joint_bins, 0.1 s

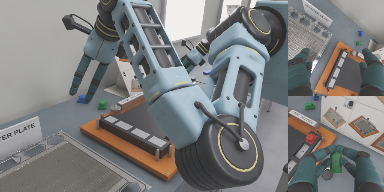R joints 36 36 -46 119 46 -73 101, 494 -47 130, 45 46 -77, 72 -69 1, 0, tips 19 -6 129, 19 7 128, -19 17 131, -19 -17 131. L joints -45 44 84 140 -97 98 -41, 300 469 266, 55 6 -83, 62 -69 36, 112, tips 19 66 131, 19 -66 131, -19 -66 131, -19 66 131. Torso joints 740. Base. Camera -183 688 449, 71 -57 -41, -61 -79 4

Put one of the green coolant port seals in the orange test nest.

125 117 118 137 105 112 151 13 128 127 128 128 130 129 128 130 129 128 126 129 128 128 128 128 128 128 128 255 128 128 128 128 128 128 128 128 128 128 128 128 128 128 128 128
